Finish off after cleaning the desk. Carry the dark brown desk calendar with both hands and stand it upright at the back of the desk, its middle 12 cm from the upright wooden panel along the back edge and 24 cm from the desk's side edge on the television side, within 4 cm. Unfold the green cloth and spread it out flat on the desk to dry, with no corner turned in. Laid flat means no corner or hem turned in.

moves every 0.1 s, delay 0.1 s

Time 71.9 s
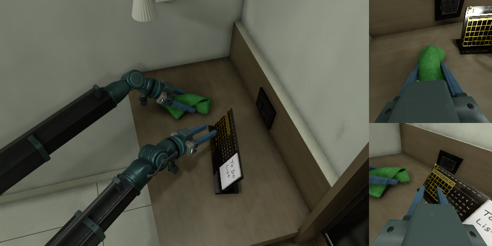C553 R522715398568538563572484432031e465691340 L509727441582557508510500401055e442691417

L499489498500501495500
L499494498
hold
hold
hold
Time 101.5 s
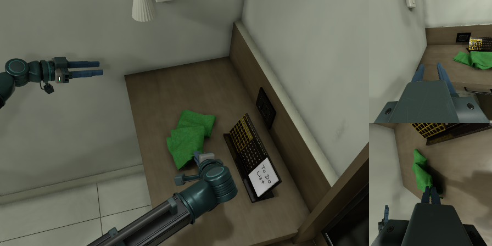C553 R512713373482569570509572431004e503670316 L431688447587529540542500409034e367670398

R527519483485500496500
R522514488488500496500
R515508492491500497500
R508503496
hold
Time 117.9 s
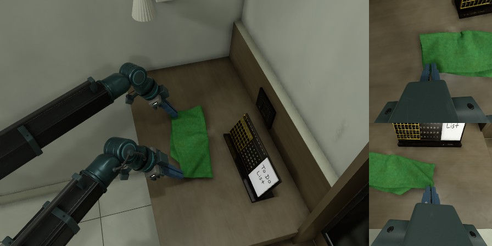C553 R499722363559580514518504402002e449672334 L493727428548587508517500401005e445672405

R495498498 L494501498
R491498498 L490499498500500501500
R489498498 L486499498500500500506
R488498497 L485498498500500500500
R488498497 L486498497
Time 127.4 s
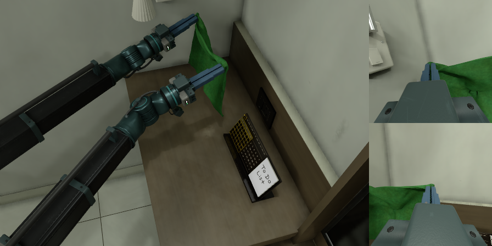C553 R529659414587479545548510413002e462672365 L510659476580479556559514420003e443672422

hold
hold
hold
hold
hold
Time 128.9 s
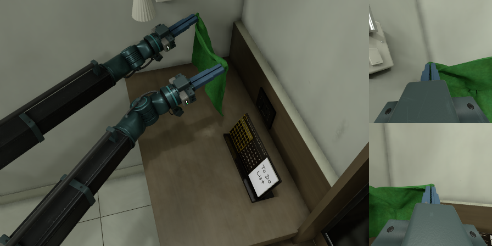C553 R529659414587479545548510413002e462672365 L510659476580479556559514420003e443672422

hold
hold
hold
hold
hold
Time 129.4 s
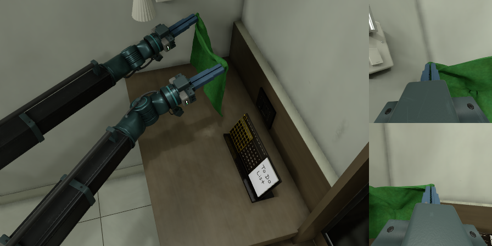C553 R529659414587479545548510413002e462672365 L510659476580479556559514420003e443672422

hold
hold
hold
hold
hold
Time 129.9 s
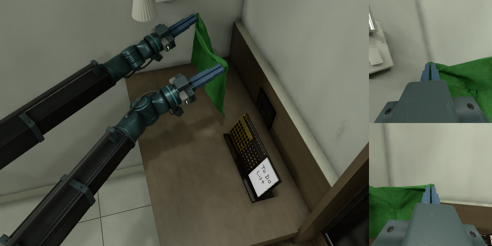C553 R529659414587479545548510413002e462672365 L510659476580479556559514420003e443672422

hold
hold
hold
hold
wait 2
R502504498499499502500 L502503498499499502500
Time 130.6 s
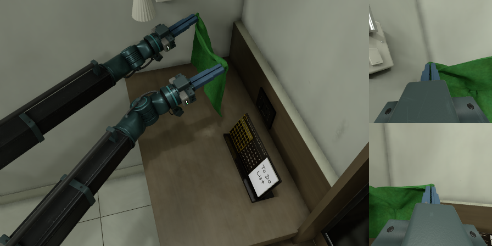C553 R529659414587479545548510413002e462672365 L510659476580479556559514420003e443672422

R504511497497499505500 L504510497497499505500
R502517495496500508500 L504517495495500507500
R497522494495501510500 L499521495494502509500
R487523493494502510500 L488522494493504509500
R478523493494503510500 L477522494492505508500
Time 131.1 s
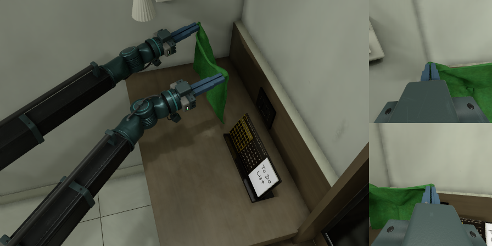C553 R529668412589493546546510412002e461672362 L511668475583492556556514419003e443672420

R469524491494504510500 L468524492491507509500
R464526490493504511500 L463527491490507510500
R461529489492504512500 L460530489490507511500
R460531488492504513500 L459532489490507513500
R460535488492503515500 L459536489490506515500
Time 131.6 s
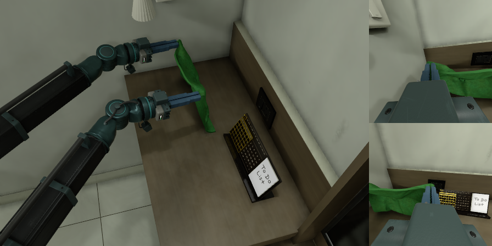C553 R511683407590517539538507408002e446672360 L492683469588517545544508411003e425672421

R463537489491503517500 L461538489490505516500
R465540490491503518500 L463540490490505518500
R465541491491503519500 L465541491491504520500
R467540490491502520500 L466540492491503520500
R468539491491502520500 L468538491491503520500
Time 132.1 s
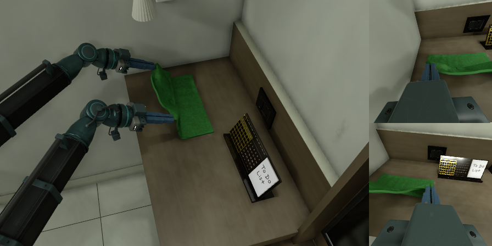C553 R491705401581551529532503405002e432672360 L471705464580551531534504406003e409672423

R471537491491501521500 L470537491491503521500
R474534492492501521500 L472534493492502521500
R475530493493501520500 L474529493492501520500
R476525494493500519500 L476524494493500519500
R482517494495500515500 L482517495495500515500
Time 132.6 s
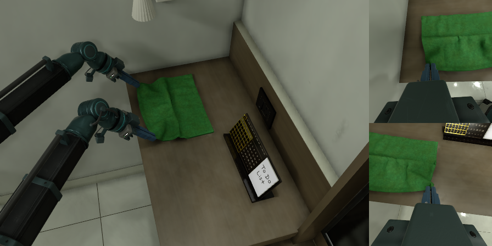C553 R475723397555581518530500405002e431672363 L456723460555581518531500405003e408672427

R487510496497500510500 L487510496497500510500
R493504498499500505500 L492503498499500505500
hold
L500498499
R499498499
hold
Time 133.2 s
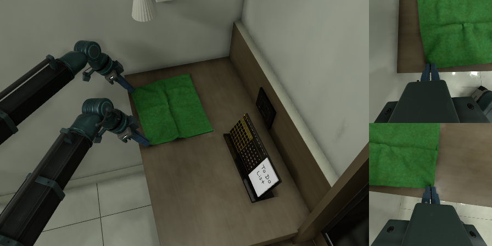C553 R470728396544589514530500405002e434672364 L451728459544589515531500405003e410672428

hold
hold
R497499498500501500500 L498498501
R495499496 L496498503500501500500
R494499496500501501500 L496498504499502501500
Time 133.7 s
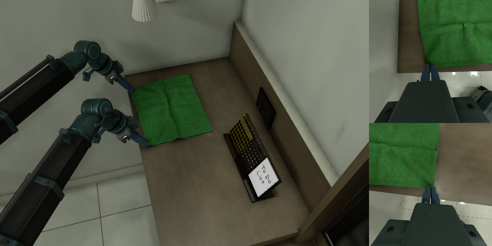C553 R469728396544589514530500405002e433672364 L450728459544588515531500405003e410672428

R494498496 L496498504
R496498497500501500500 L497498503
hold
L500498499
hold
hold
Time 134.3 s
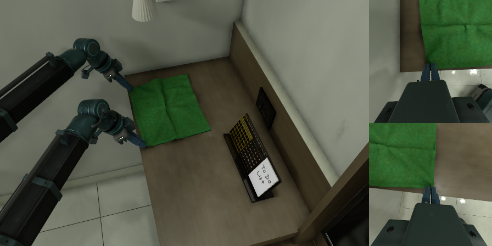C553 R468728395544589513529500404002e432672363 L449728461544589513529500404003e409672431

hold
R500499499500500500528 L500498499500500500527
hold
hold
hold
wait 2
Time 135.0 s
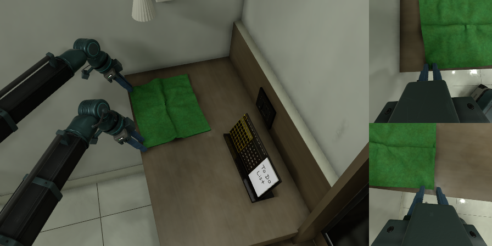C553 R468728394544589513529500404030e432672363 L449728461544589513529500404018e409672431

hold
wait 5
R499496499500500498500 L498495500501500498500
R498492499501500495500 L497492499502500495500
R496488500503497492500 L493487498503500491500
R496485502505493490500 L490482499504499487500
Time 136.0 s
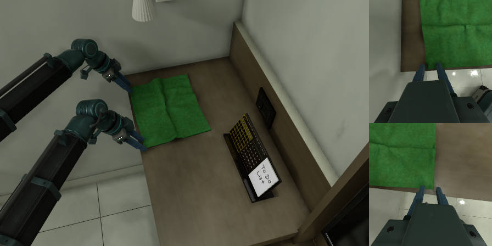C553 R467727394547587514529500404030e430672363 L448727461547587514529500404030e407672430

R499484507505488490500 L486479499504498486500
R504486514505482492500 L483480499504496487500
R508488518504478494500 L482481499504495489500
R511487520505475494500 L480481499504494489500
R512488521504475494500 L479481499504494490500
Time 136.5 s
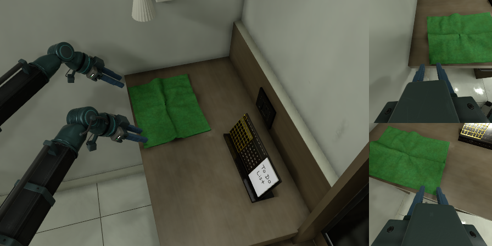C553 R468721400553577535553502415030e427672355 L441718461564573524534500406030e390672423

R513492520501476495500 L479483500504494492500
R512499523497476497500 L481485500503494493500
R512506525493476500500 L482487500503494494500
R511509527492476502500 L483489501502494495500
R509509528493474504500 L484490501502495496500
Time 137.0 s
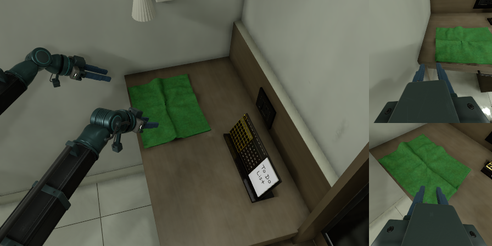C553 R475720413536575555585497448030e442672356 L430711461571561536545500411030e376672415

R508506528496473504500 L485491500502495497500
R508501528499472504500 L485490500502495496500
R508496528502472503500 L485490500502496496500
R509491528505472501500 L485491500502496497500
R509488524507476501500 L487492500502496498500
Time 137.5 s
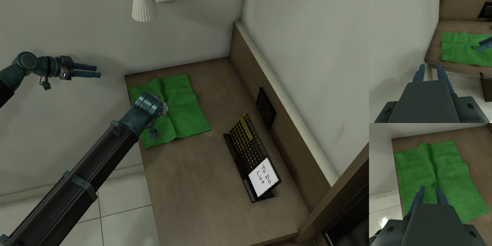C553 R480722429501579561600501497030e466672371 L421706461571554545553500415030e368672410

R507488518507482500500 L490493500502497498500
R504491510505489500500 L494495499501498499500
hold
hold
hold
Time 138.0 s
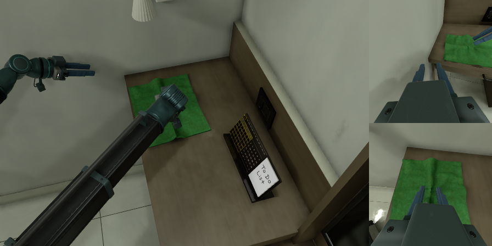C553 R483718438482573566597500526030e480672377 L417704461571551549557500418030e364672407

R500497499
R500498500
R500502501497500499500
R499506503494500498500
R499511506491500497500
R498515507488500497500
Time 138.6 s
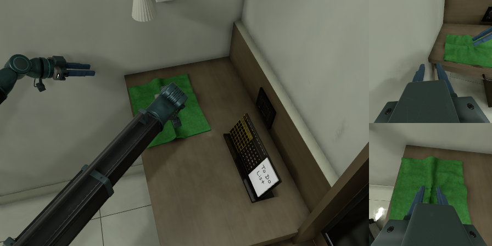C553 R483720439483576563597500526030e480672379 L417704461571551549557500418030e364672407

R498514506487500497500
R499512504488500497500
R500509502490500497500
R499507501491500497500
R500505500492500498500
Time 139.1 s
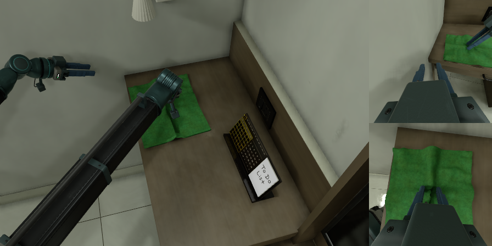C553 R483728442488589545597500526030e477672393 L417704461571551549557500418030e364672407

R500502500495500499500
R500502500497500499500
hold
hold
R500501500499500500530
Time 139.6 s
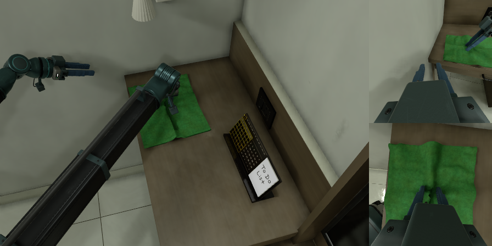C553 R483729442490592538597500525030e477672398 L417704461571551549557500418030e364672407

hold
hold
hold
hold
hold
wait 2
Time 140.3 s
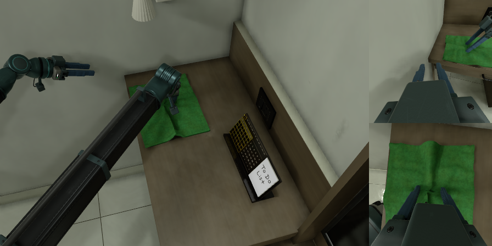C553 R483729442490592538597501525055e477672398 L417704461571551549557500418030e365672407

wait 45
R500501501
hold
R501501501
R502501501
hold
hold
hold
R503498501503499500500
R503495500506499501500
R502488496511500503500 L500499500
R501481492515500504500 L499497499
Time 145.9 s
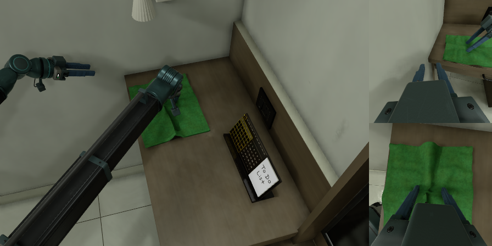C553 R484729442488590542597501526059e478672395 L417705462571551549557500418030e365672407

R502476487517500504500
R503475485517500504500
R504478486513500503500
R503484489509500502500
R501491495505500501500
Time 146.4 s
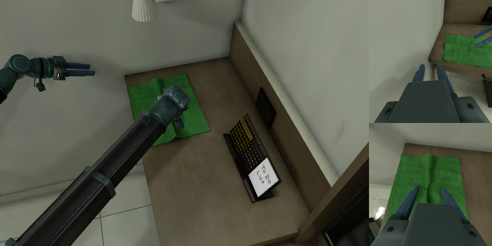C553 R486719436482574565597500526060e482672376 L417704461571551549557500418030e364672407

R500496498
hold
R500498499
R500498500500500500460
R498500502499500500500
R496503504497500499500
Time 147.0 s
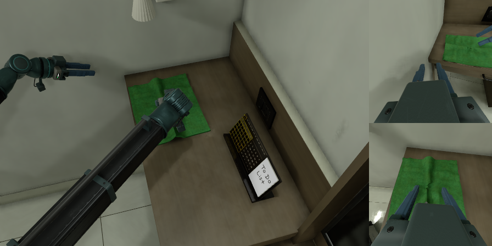C553 R486717435482571568597500526060e483672373 L417704461571551549557500418030e364672407

R494507508495500498500
R492509511493500498500
R492510512492500498500
R493511510491500498500
R494511509491500497500
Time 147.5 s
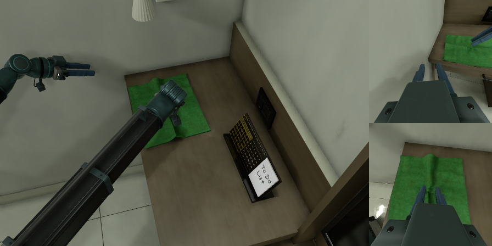C553 R483722440484579560597500526020e479672382 L417704462570551549557500418030e364672407

R496511506490500497500
R497511504490500497500
R499510502489500497500
R500508501491500498500
R499504501494500499500
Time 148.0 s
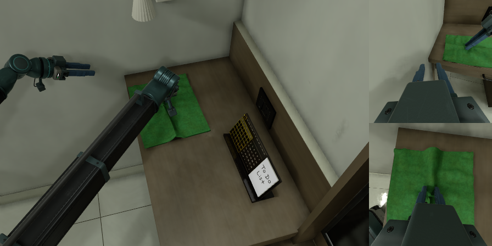C553 R481729443489590543597500526020e476672395 L417704462570551549557500418030e364672407

R499502500497500499500
hold
hold
R499501500500500500532
hold
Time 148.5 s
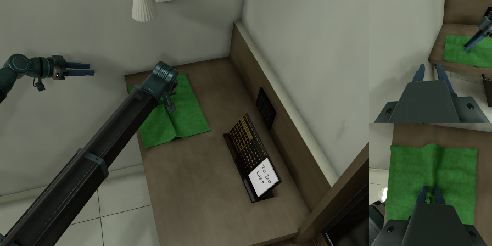C553 R481729444490592538597500526020e475672399 L417704461571551549557500418030e365672407

hold
hold
hold
hold
hold
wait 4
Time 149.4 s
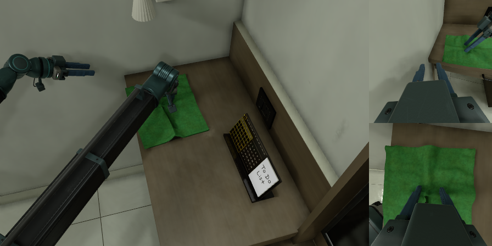C553 R482729444490592538597500525048e476672399 L417704461571551549557500418030e365672407

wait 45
R498500500500500500500
R499499500501500501500
R504499500
R510499500501499500500
R513498501
R512497500503500500500
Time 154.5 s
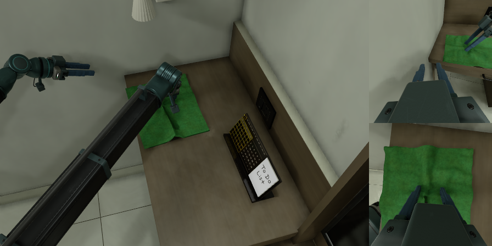C553 R484729444489591539597501526051e478672399 L417704462571551549557500418030e364672407

R508492498507500501500 L500498499
R504486495512500503500 L499498499
R503479488516500504500
R503476483517500504500
R504478483514500504500 L500497499
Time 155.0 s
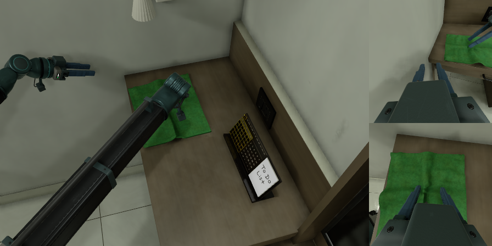C553 R488724441485582556597500526052e483672388 L417704462571551549557500418030e364672407

R503483486510500503500
R502490492506500501500 L500498499
hold
hold
hold
R499500494499505498503 L504499499499500500492
